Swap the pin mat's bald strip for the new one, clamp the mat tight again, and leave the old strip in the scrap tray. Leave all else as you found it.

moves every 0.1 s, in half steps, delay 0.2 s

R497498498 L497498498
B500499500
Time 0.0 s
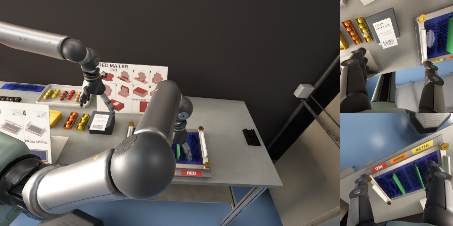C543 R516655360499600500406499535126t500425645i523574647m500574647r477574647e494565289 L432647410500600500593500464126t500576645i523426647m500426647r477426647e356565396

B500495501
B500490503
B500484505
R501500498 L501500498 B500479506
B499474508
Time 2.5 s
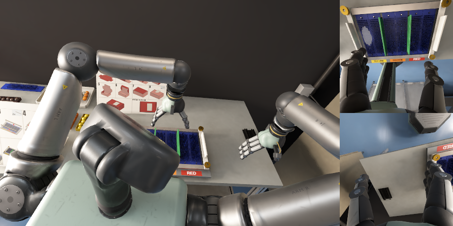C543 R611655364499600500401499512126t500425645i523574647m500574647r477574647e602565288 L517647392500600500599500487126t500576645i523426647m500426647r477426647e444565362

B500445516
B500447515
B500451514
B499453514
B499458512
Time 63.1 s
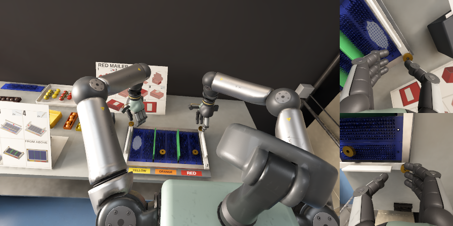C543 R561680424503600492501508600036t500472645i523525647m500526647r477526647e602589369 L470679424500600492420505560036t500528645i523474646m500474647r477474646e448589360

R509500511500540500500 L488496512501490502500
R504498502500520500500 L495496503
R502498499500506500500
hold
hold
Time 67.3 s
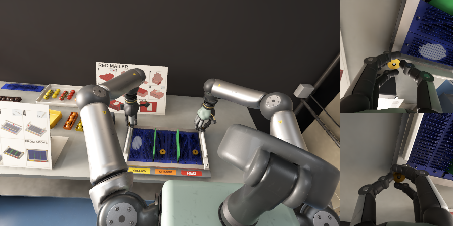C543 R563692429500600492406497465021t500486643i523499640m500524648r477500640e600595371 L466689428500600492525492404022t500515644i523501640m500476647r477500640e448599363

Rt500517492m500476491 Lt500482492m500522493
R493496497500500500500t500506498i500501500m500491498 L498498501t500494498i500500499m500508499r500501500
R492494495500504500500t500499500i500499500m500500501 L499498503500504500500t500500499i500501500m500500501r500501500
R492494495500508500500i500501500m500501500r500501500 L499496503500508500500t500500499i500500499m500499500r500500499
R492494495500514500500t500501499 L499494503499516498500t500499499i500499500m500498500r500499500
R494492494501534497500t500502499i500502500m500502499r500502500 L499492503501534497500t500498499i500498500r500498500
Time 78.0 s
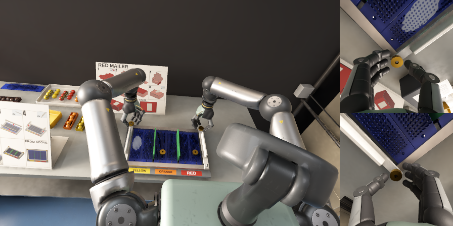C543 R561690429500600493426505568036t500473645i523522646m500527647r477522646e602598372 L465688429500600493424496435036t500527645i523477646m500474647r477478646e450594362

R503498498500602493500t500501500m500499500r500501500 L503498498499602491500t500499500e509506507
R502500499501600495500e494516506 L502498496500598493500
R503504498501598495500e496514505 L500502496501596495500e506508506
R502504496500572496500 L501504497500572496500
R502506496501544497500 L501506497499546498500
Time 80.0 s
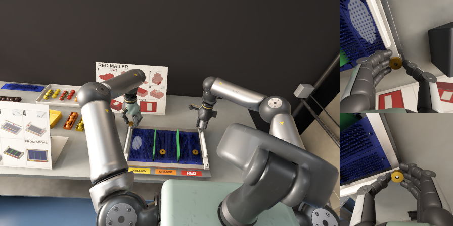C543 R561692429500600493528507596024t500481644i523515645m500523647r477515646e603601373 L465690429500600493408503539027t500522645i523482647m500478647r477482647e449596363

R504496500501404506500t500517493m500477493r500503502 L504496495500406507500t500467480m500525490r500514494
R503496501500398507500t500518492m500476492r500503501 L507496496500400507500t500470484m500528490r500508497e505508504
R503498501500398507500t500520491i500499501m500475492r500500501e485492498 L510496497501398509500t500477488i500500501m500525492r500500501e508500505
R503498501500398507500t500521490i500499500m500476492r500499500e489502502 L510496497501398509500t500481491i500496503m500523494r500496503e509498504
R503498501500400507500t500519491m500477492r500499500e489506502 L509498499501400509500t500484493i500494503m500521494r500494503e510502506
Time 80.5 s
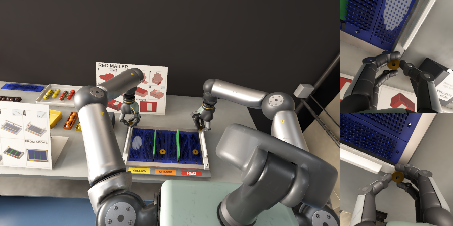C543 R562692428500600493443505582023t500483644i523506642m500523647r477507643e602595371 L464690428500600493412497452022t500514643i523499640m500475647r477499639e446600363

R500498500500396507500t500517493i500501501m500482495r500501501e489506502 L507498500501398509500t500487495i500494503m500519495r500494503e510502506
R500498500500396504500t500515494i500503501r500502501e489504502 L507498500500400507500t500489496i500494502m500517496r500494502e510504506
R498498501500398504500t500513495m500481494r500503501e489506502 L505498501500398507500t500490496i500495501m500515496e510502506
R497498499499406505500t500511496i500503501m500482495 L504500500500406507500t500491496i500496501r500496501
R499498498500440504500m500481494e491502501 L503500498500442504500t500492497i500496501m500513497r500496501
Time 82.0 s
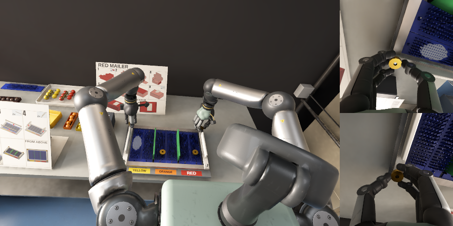C543 R562691429500600494406498466026t500480645i523509644m500523648r477509644e602594371 L465689428500600494523494403026t500520645i523489644m500476647r477489644e446600363

R498492497501556497500t500499500i500504500m500504500r500504500 L500490500500556496500t500502499i500496500m500497500r500496500e519486505
R498494497500578496500t500496500i500510501m500505499r500510501 L502492499501578495500t500505499i500491501m500495500r500491501e518480503
R500496496500594496500t500495500i500511502m500501499r500511502 L503496498500594493500t500505499i500491501m500497499r500491501e518484503
R501500497501600495500t500495500i500509502m500498499r500509502e499518505 L502498499500598493500t500504499i500492501m500500499r500492501
R503500498500600493500i500506501m500497499r500506501e491506501 L501500497500600493500t500502500i500495501m500502499r500495501
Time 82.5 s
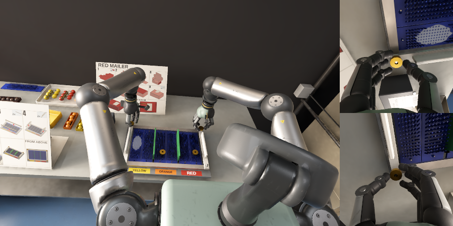C543 R561690429500600494400501508033t500476645i523514644m500527648r477514644e602596372 L465688429500600494481494402032t500523645i523485645m500474648r477484645e448597363

R501498497499598494500t500501500i500503501r500503501e488502500 L502498496500600493500t500500501m500503500e512496504
R501498497501600495500e492506502 L502498496500600493500t500499500e509504507
R503498498501600495500e495506503 L502498496500598493500t500499500e508506505
R503500498500600496500r500501500 L502498496499600494500e505510504
R503500498501600495500e493510504 L502498496499600494500i500499500
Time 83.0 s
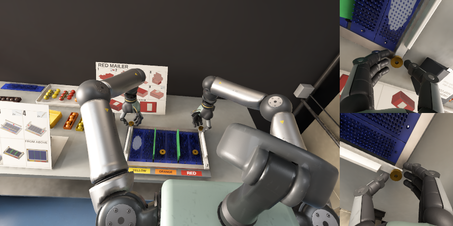C543 R561690429500600494457506590034t500473645i523524647m500525647r477524647e602598372 L465688429500600494405498468034t500526645i523477646m500475647r477476646e449594362

R503502498501596495500 L501500497500596493500e508502505
R502504496500572496500 L502502496501574495500
R502508496499546498500 L500506496501546497500
R501504497502522499500 L501504497500522500500e507512508
hold
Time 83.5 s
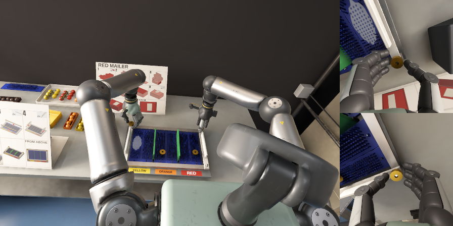C543 R561691429500600493537506593033t500474645i523524647m500525647r477524646e603601373 L466689429500600494412503547033t500526645i523476646m500476647r477476646e449593362

R502498496500502500500
hold
hold
R502500496500494500500t500502500i500498500m500498500r500499500 L501498497500496500500t500498500i500501500m500502500r500501500
R501500495500490500500t500505500i500495500m500495500r500495500 L501498497500492500500t500495500i500505500m500505500r500505500
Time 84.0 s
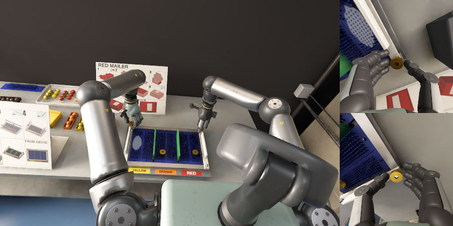C543 R561691429500600494543506590033t500474645i523524647m500525647r477524646e603602373 L465689429500600494415503552033t500526645i523476646m500476647r477476646e449594362

R500498496500490500500t500505500i500495500m500495500 L499500498500492500500m500505500
R500496496501490502500t500505500i500495500m500495500r500495500 L499498498501490502500t500495500m500505500r500505500
R500498493501486502500t500505500i500495500m500500499r500495500 L499498498501484502500t500500501i500505500m500501500r500505500
R500498493501476502500t500507498i500497499m500495498r500497499e490490499 L499498498501476502500t500494498i500502499m500505498r500502499
R501498495499456503500t500520491i500490496m500486495r500491496 L499498498499456503500t500479492i500509497m500513496r500509497
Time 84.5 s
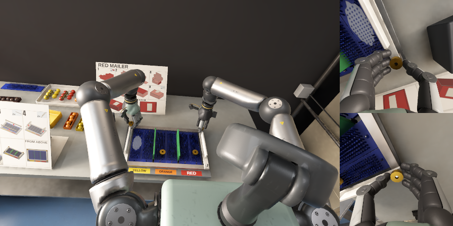C543 R561691429500600494535506593026t500478645i523518647m500522647r477519646e603602373 L465689429500600494411503545026t500522645i523480646m500479647r477481646e449595362

R502498496500436504500t500530483i500485493m500478492r500485494 L501498497500436504500t500467482i500515493m500520492r500515493
R503498498500418504500m500477492 L502498496501418506500t500466480i500516493m500523491r500516493
R504496500501404506500t500524488i500493498m500477493r500493498 L504496495501406506500t500469483i500512496m500526491r500511496
R503496501500398507500t500525487m500474491r500498500e481478492 L507496496500400507500t500474486i500504499r500504499e503510505
R501496502500396507500t500523488i500500501m500475491r500502501e481486495 L509496495500396507500t500478489i500499502m500527491r500499502e509502507
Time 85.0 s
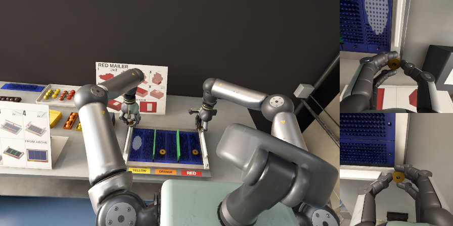C543 R562692428501600494479506598022t500484643i523503641m500524647r477505641e604598372 L464690429500600494401500490022t500515643i523496640m500476647r477497640e447598363

R501496502499398505500t500521490i500502501m500476492r500504502e486500499 L510496497500400507500t500482491i500496502m500522493r500496502e509500504
R499496503499396505500t500518492i500503501m500480494r500505502e489504502 L508498498501398509500t500484493i500495503m500520494r500495503e510506506
R498496501501398506500t500516494r500502501e489506502 L507498500501398509500t500487494i500495502m500518495r500495502e510500506
R498496501501398506500t500515494i500503501e492506502 L507498500500398507500t500488495i500495502m500517496r500495502
R498496501499398505500i500502501e488508503 L506498499500398507500t500489496m500519495e511502507
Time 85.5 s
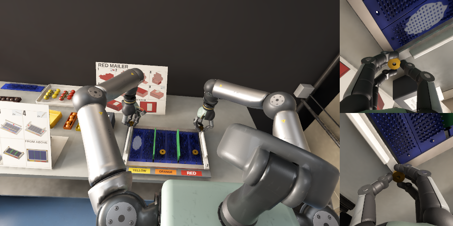C543 R563692428500600494407502537023t500484643i523504642m500524647r477508643e603594371 L465689428500600494452495412023t500516644i523495642m500476647r477496642e445600362

R497498499499406505500t500514494i500502501e488506503 L504498500501406506500i500497501m500518495
R496496498499438503500t500513494i500502501m500481494r500501500 L503498498500440504500t500487495
Rt500512495m500482495r500502501 Lm500516495
L501500497500498500500
R498498497501500502500 L501498497500500500500
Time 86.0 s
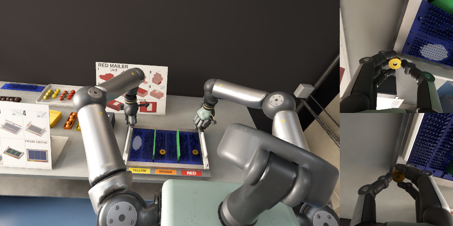C543 R563692429500600494407498464023t500484644i523507643m500524647r477508643e602594371 L465689428500600494525495403023t500518645i523491644m500477647r477492643e445600362

R498498497
Rt500512495
hold
Lt500488495r500499501
R498498497500502500500t500506498m500491498 Lt500494498m500508498r500499500
R497496495500504500500t500501500m500501500 L502498499500502500500t500499500m500501500r500501500
R495494496500506500500t500499500 L500496500500506500500t500501500m500499500r500500499
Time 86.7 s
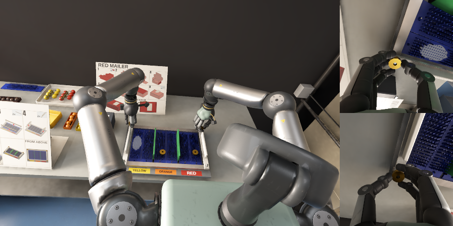C543 R563692429500600495407498464023t500483644i523508643m500524648r477509644e602594371 L465689428500600495525495403023t500518645i523490644m500477647r477492644e445600362

R495494496500510500500i500501500m500501500r500501500 L500494500499510498500i500499500r500499500
R497494495500526500500t500501499i500502500m500501500r500502500 L500494500499524498500t500500499i500498500m500499500r500498500
R497492495501548497500t500501499i500503500m500502500r500503500 L500492500501546497500t500500499i500497500m500498500r500498500e516486504
R497494495500568496500t500498499i500506501m500505500r500506501 L502492499500568496500t500504499i500494501m500495500r500494501e518484503
R498496497500588496500t500496499i500511502m500504499r500510502 L502494499501586495500t500505499i500490502r500489502e518484503
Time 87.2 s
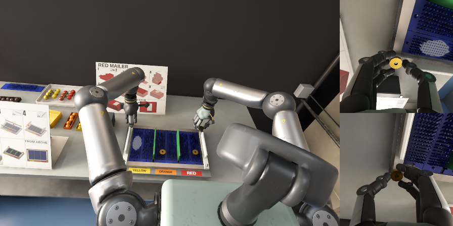C543 R562690429500600495402499479028t500479645i523509643m500525648r477510644e602594371 L465689429500600494510494401028t500522645i523489644m500476647r477490643e446600363

R498498497500598496500t500495499i500511502m500501499r500510502e496518505 L502498499500596493500i500490502m500498499r500489502
R501500497501600495500i500509502m500498499r500508502e495510503 L501498497499600494500t500504500i500492502m500501499r500491502
R503498498501600495500t500498500i500506501m500497499r500505501e495508503 L502498496501600495500t500501500m500503499e509496504
R503498498500602496500t500500501i500504501m500497500e492506502 L502498496500602493500i500497501m500503500r500497501
R501498497500602496500r500502500e492506502 L502498496500600493500t500499500e508504505
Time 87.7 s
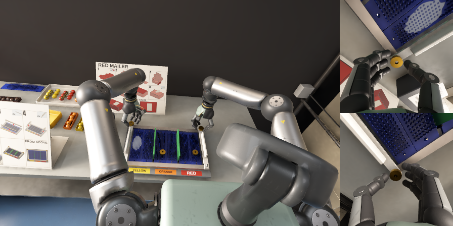C543 R561690429500600495420504560036t500473644i523521646m500527647r477522646e603597372 L465688429500600494431496428036t500527644i523478646m500473646r477479646e449594362

R501500497501600495500e492510502 L502496496501600495500e504508507
R503500498501600495500m500499500e495510503 L500500496500600496500r500499500
R503500498500600496500e495512503 L502500496499600494500e509506507
R503502498500586496500 L502500496500584496500
R502508496501560497500 L501506497500560496500e501516506
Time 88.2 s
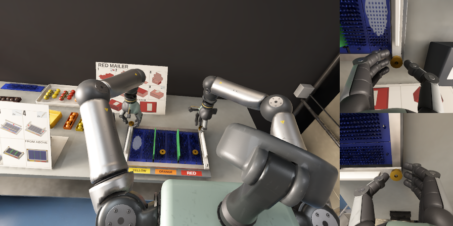C543 R561690429500600494495506600034t500474645i523524646m500525647r477524646e603598372 L465688429500600494400500506033t500526645i523476647m500476647r477477646e449593362

R500508496502532499500 L501506497501534497500
R502502496500514500500
L502498496500502500500
hold
hold
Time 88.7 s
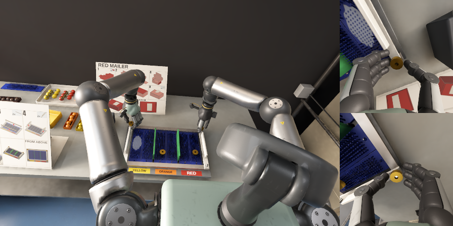C543 R561691429500600494543505590033t500474645i523524646m500525647r477524646e604602373 L465689429500600494415503552033t500526645i523476647m500476647r477476646e448595362

R501500497500496500500t500504500i500497500m500496500r500497500 L501498497500496500500t500497500i500503500m500503500r500503500
R501500497500492500500t500505500i500496500m500494500r500495500 L499498498501492502500t500496500i500505500m500505500r500504500
R501498495500490500500t500505500i500496500 L499498498501492502500i500505500r500504500
R500498493501490502500t500505500i500496500m500499500r500495500 L499498498500490500500t500496500i500505500m500505500r500504500
R500498493501484502500t500503500i500496500r500495500 L499498498500484500500t500499500i500504500m500501500r500504500
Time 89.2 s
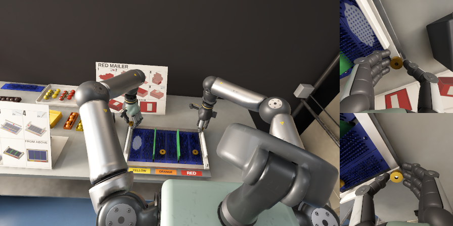C543 R561692429500600494540505591028t500476645i523522646m500522647r477522646e603602373 L465689429500600495413503550029t500524644i523478647m500478647r477478646e448595362

R501498495501476502500t500501500i500499500m500497499r500499500 L499498498499476503500i500501500r500499500
R501498495501456502500t500514495i500495498m500488497r500495498 L499498498500456504500t500487495i500506497m500509497r500506498
R501498495499436503500t500527487i500488495m500481493r500488495e486486497 L501498497500436504500t500473488i500513495m500517494r500513495
R502498496500416504500t500533481i500484493m500477491r500484493 L500498496500416504500t500465480i500518492m500524490r500519492
R503498498500404504500t500527485i500490496m500477492r500490496 L501498495501404506500t500468481r500514494
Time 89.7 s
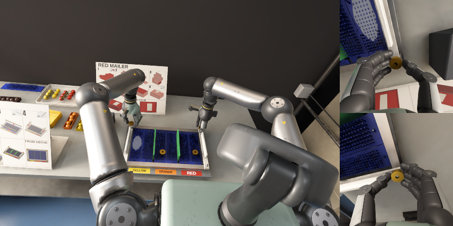C543 R561691428500600495512505599024t500481645i523516645m500523647r477515646e605600373 L465689429500600494403501523025t500520644i523485645m500478647r477484645e448596362

R503498501500400504500t500525487i500495499m500474491r500496499e481478492 L507498496501400506500t500470483i500509497m500529489r500509497e502510503
R502496503500396507500t500523489i500500501r500502502e484486496 L510496497501398506500t500475486i500502500r500502500e508502505
R501496502500398507500t500521490i500502502m500474492r500504503e488500500 L508496498500400507500t500478489i500499502m500529490r500499502e510498506
R499498503499398505500t500519491m500479493r500504502e489504502 L509498499500398507500t500480490i500497502m500526491r500497502e511502507
R498496501500396504500t500516493i500503502m500481495e487504501 L509496499500398507500t500482492i500496502m500524493r500496502e511502507
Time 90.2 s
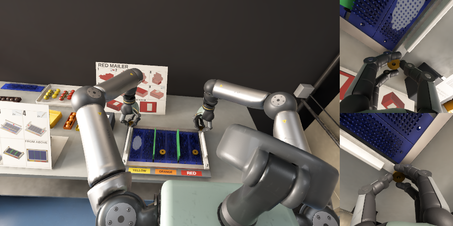C543 R562692428500600495429504570022t500485643i523504641m500525647r477505642e603594371 L464689428501600495423497437022t500515642i523501639m500475647r477500639e445600362

R497496502500398504500t500513494i500504501m500483495e489506502 L507498500500400507500t500483493i500496502m500522494r500496502e513500506
R497498502500396504500t500512495i500504501e489508502 L505498501500398507500t500485494i500496502r500496502e513502506
R496498500500404504500t500511496m500481494 L504498500500404507500t500486495i500496502m500521494r500496502
R496496498499440503500i500502501r500502501 L502498499500440504500t500487495m500517495r500496501
Rm500480494r500501500 L502500499501480502500t500489496i500497501m500515496r500496501
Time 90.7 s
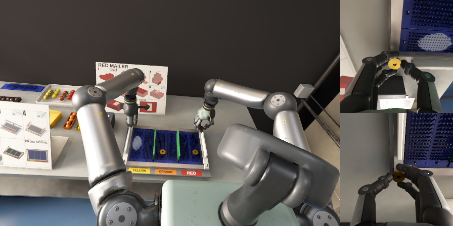C543 R563692429500600495402499481023t500484644i523509643m500525648r477508643e603594371 L465689428500600495508495400023t500517644i523496642m500477647r477495643e445599362

R498498497m500481494 Lt500490496i500497501m500516496
R498498497500500500500m500483494r500501500 Li500497501m500516495r500498501
hold
Rt500508497m500487496 Lt500492497i500499500m500512496
R498498497501502502500t500503499m500496499 L501498497499502498500t500497499i500501500m500504499
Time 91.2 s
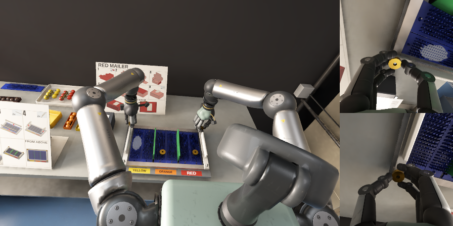C543 R563691429500600495407499464023t500483644i523510644m500524648r477509644e602593370 L466689428500600495526496404023t500518644i523492644m500477647r477491644e444600362

R497496495501506502500t500499500m500501500 L500496500499506498500t500499500m500499500r500500499
R495494496500510500500i500501500 L500496500500510500500t500501500i500500499
R495494496500516500500i500502500m500501500r500501500 L500494500500516500500i500499500m500499500r500499500
R495492496499536498500t500500499m500502500r500502500 L500492500499534498500t500500499i500498500m500498500r500498500
R497492495499558498500t500499499i500504500m500504500r500504500 L500490500501556497500t500502499i500496500m500496500r500496500
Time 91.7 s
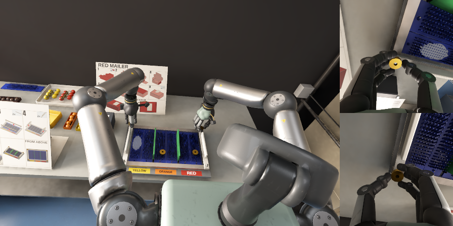C543 R562691429500600495405499468027t500480645i523511644m500524648r477509644e602593370 L465689429500600495520495402027t500521645i523492643m500476647r477490643e445600362

R498494497501580497500t500496499i500509501m500505499r500510501 L502494499501578495500t500505499i500490501m500495499r500490501e515482502
R500498496500596496500t500496499i500510502m500502499r500511502 L502496499500594496500t500505499i500488502m500498499r500489502
R501500497500600496500t500496499i500508502m500499499r500510502e495522508 L502496499500600496500t500505500i500489502m500501499r500491502
R502500499500600496500t500497500i500505502m500497500r500506502e493512504 L502500496500600493500t500502501i500492502m500503500r500494502
R502498499501600495500t500499501i500503501m500496500e492506502 L502498496500600493500t500500501e510494501
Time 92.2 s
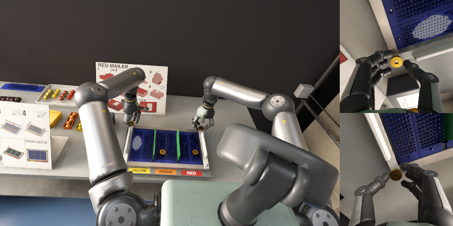C543 R561690429500600495403501526036t500475645i523518645m500529647r477517645e603597372 L465688429500600495463495407035t500525644i523484644m500472647r477482644e447596362

R501498497501600495500t500501501r500502501e491504501 L502498496500598496500r500498501
R501498497500600496500e491502501 L502498496500598496500m500501500e510504506
R503498498501600497500t500501500i500501500e494506501 L502496496501600495500t500499500e501512509
R503500498501600495500 L500500496499600494500
R502502496500596496500 L501500497499596494500e508506505
